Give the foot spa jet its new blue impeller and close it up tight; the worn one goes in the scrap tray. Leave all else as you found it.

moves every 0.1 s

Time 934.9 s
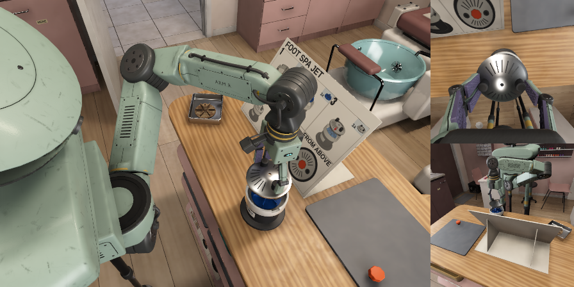C549 R534637347500600500529500404085e460598394

hold
hold
hold
hold
R500501500
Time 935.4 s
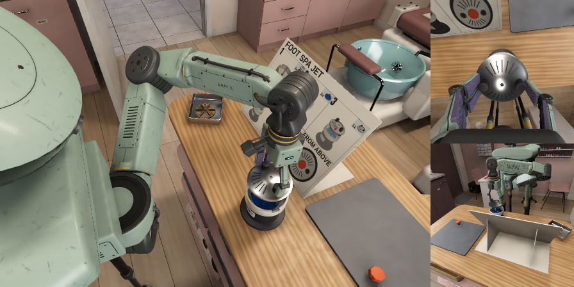C549 R534638346500600500529500404085e462599394

R500503499
R500504499500501500500
R500505500
R500505500
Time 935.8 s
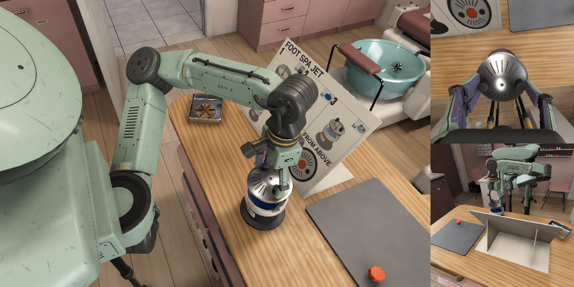C549 R534639345500600500528500404085e462600395

R500505500
R500505500
R500505500
R500506500
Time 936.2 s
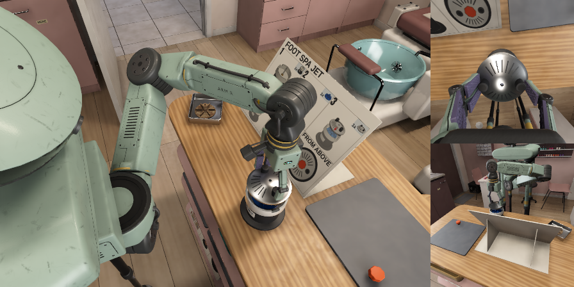C549 R535641345500600500528500404085e462601395

R500505500
R500505500
R500505500
R500505500
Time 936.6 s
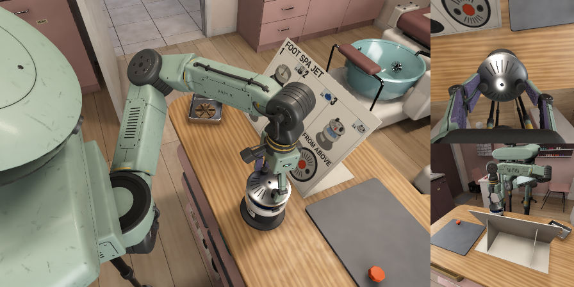C549 R534644345500600500528500404085e462602396

R500505500
R500506500
R500506500
R500505500
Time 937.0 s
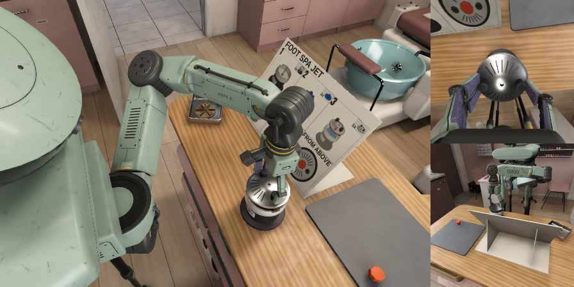C549 R535646345500600500528500404085e462603396

R500505500
R500505500
R500505500
R500505500e498499500
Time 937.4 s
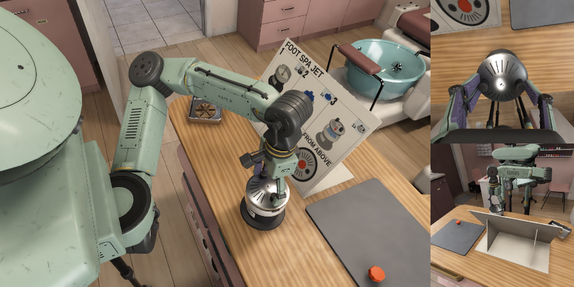C549 R535648345500600500528500404085e462604397

R500505500
R500504500
hold
hold
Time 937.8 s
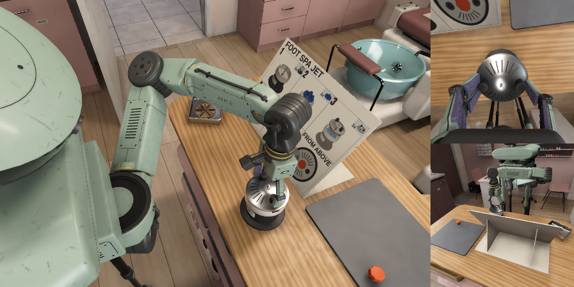C549 R535650345500600500528500404085e462604397

R500501500500500500515
hold
hold
hold
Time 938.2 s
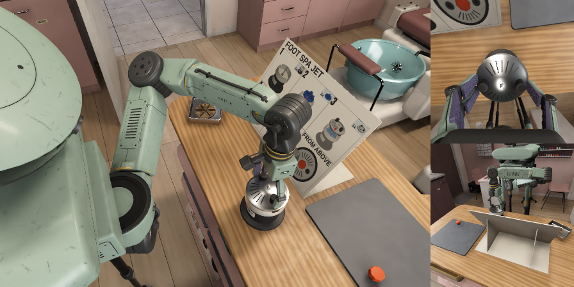C549 R535650345500600500528500404095e462604397

hold
hold
hold
hold
R501489500
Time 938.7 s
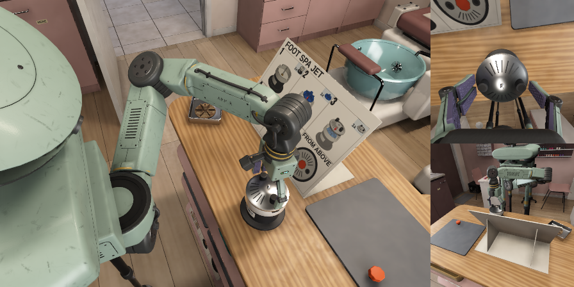C549 R535650345500600500528500404100e462604397

R503478498500499500460
R510475492500496500460
R519480485500492500460
R532487477500488500460e541491487
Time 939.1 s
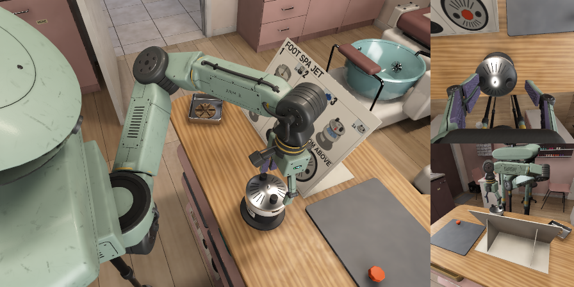C549 R538642343500600500533500406088e466599394

R540492470500485500460e552495484
R545498466500484500500e559503482
R546502466500483500500e555499477
R546508466500482499500e554506476
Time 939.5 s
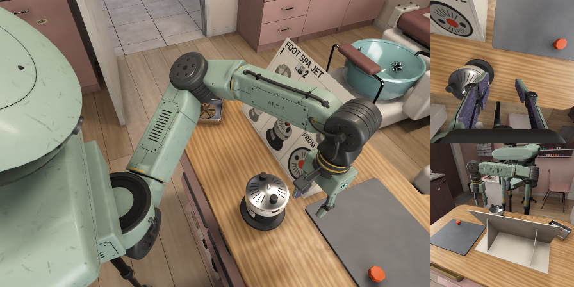C549 R558640329499600500555501417048e489598387

R547512466500481499500e552510474
R545518466500482499500
R544522468500482499500
R542525469500483499500
